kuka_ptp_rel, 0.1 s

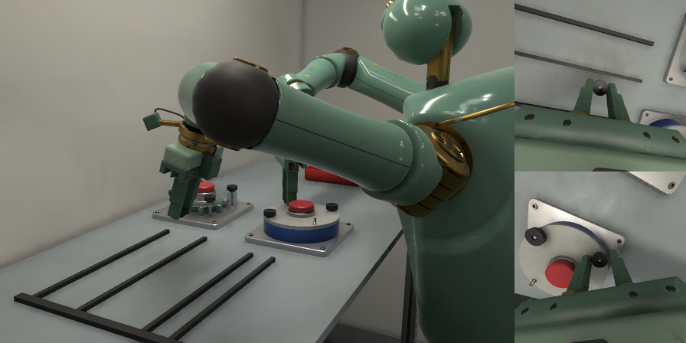R joints 131 13 -100 109 -99 94 -151, 439 4 882, 0 0 -100, 58 -81 0, 31. L joints 150 59 -120 123 122 -90 87, 525 269 919, 31 0 -95, 0 -100 0, 22. Torso joints 147. Base. Camera 5 981 1195, 45 -86 -24, -89 -46 0

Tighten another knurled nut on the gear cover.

R: PTP_REL {A1 0.00, A2 -0.02, A3 0.01, A4 -0.10, A5 0.02, A6 0.05, A7 0.02}
L: GRIP(0.0)
